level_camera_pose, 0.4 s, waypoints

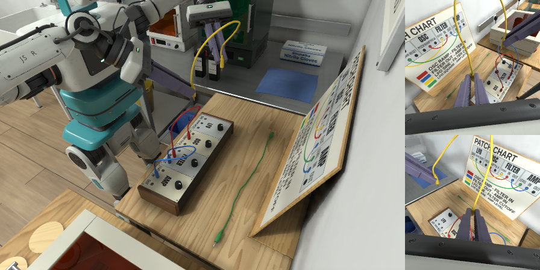R -50 343 525, 76 64 12, 16 0 -99, 10. L 40 343 685, 22 64 -74, -96 0 -28, 10. Base. Camera 657, -3 69 72, 100 4 0
R488586381576564512516500401010 L510586421522564426404500472010 B500500500

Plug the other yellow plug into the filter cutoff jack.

R488586381576564512516500401000 L510586421522564426404500472000 B412500502
